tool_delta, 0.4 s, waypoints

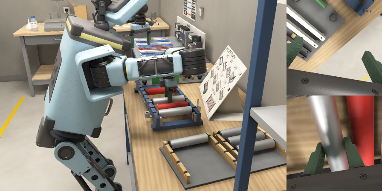R 111 608 1309, 0 100 0, 21 0 -98, 35. L -24 418 1696, 0 100 0, -78 0 -62, 110. Base. Camera 682, -1 41 91, 100 2 0

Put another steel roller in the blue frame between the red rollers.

R500500511500500500491 L500500500 B500500500
